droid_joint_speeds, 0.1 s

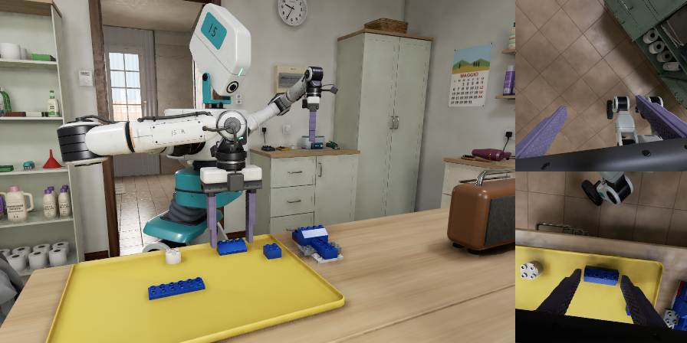R joints 80 97 -70 126 96 -97 -99, 303 -423 33, 0 0 -100, 78 63 0, 73. L joints 133 61 -98 106 -61 111 -121, 368 301 217, 0 -1 -100, 15 -99 1, 128. Torso joints 279. Base. Camera 570 -1047 315, -31 93 -18, 95 31 1

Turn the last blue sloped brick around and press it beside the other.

[-0.04, 0.02, -0.04, 0.01, -0.04, 0.07, -0.02, 0.43, 0.00, 0.00, 0.00, 0.00, 0.00, 0.00, 0.00, 0.00, 0.000, 0.000, 0.000, 0.00]
